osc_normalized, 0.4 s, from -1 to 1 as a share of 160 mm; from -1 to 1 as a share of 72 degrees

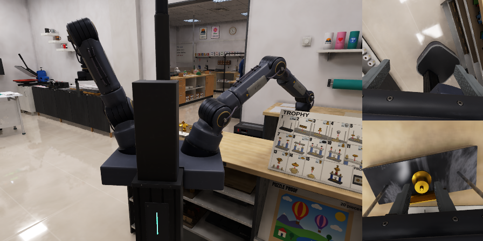R 339 -680 950, 0 0 -100, -44 -90 1, 39. L 278 439 1184, 0 0 -100, 50 -86 0, 110. Base. Camera -844 -136 1361, 96 8 -27, 8 -100 0

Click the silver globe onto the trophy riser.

[-0.014, 0.002, 0.363, 0.000, 0.000, 0.000, 0.29, 0.000, 0.000, 0.000, 0.000, 0.000, 0.000, -1.00, 0.000, 0.000, 0.000]
